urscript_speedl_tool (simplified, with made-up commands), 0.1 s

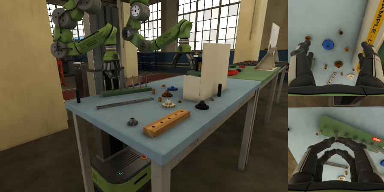R -191 139 960, 1 100 1, 70 -1 72, 4, tips 19 -8 146, 18 12 146, -18 5 145, -18 -5 145. L 257 109 1066, 0 100 0, 72 0 -70, 126, tips 18 74 147, 18 -74 147, -18 -74 147, -18 74 147. Base. Camera 1118, -1 27 96, 100 3 0

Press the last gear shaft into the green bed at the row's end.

right: speedl(in_tool([0.004, 0.005, 0.010, 0.00, 0.00, 0.00]), a=5)
right: rq_move(255)
right: set_thumb([0.000, 0.000, 0.000])
right: set_index([0.000, 0.000, 0.000])
right: set_middle([0.000, 0.000, 0.000])
right: set_ring([0.000, 0.000, 0.000])
left: speedl(in_tool([0.000, 0.000, 0.000, 0.00, 0.00, 0.00]), a=5)
left: rq_move(0)
left: set_thumb([0.000, 0.000, 0.000])
left: set_index([0.000, 0.000, 0.000])
left: set_middle([0.000, 0.000, 0.000])
left: set_ring([0.000, 0.000, 0.000])
set_base([0.000, 0.000, 0.00])
